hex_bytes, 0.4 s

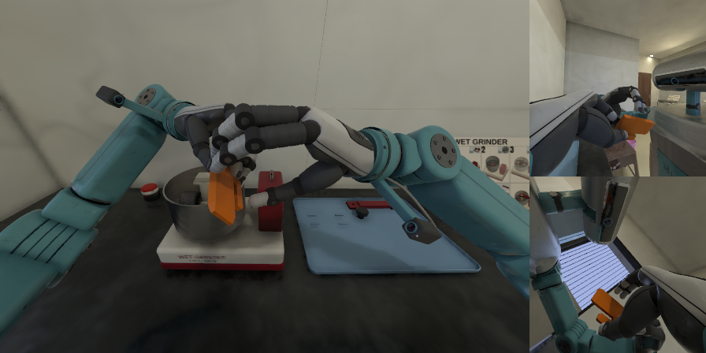R -22 95 157, -89 45 -4, -41 -86 -31, 59, tips 15 10 125, 21 83 126, 4 84 125. L -44 100 190, 31 53 -79, -89 46 -4, 2, tips 14 -39 124, 17 -56 125, 5 -56 125. Base. Head 0 29. Camera 453, 0 49 87, 100 0 0

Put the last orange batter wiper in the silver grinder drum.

797555572A7375793C5428008008008008008008008008007568EF6D16EE5447C8FFF800800800800800800800800800800800800800800
